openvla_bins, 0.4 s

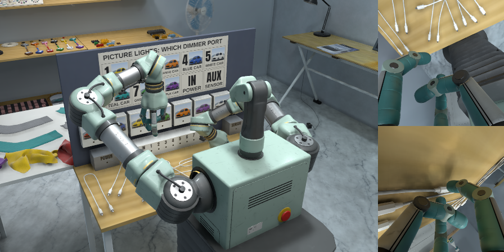R 191 120 1711, 62 54 58, 69 -72 -6, 28, tips 0 28 103, 16 9 147, -17 9 146. L -118 11 1339, 0 88 47, 86 -24 45, 38, tips 0 -28 102, 23 -13 147, -23 -13 146. Base. Camera 924, 0 -88 -47

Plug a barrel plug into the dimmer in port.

128 132 131 128 127 128 51 128 128 128 128 128 128 128 128 128 128 128 128 128 128 128 68 128 128 128 128 128 128 128 128 128 128 128 128
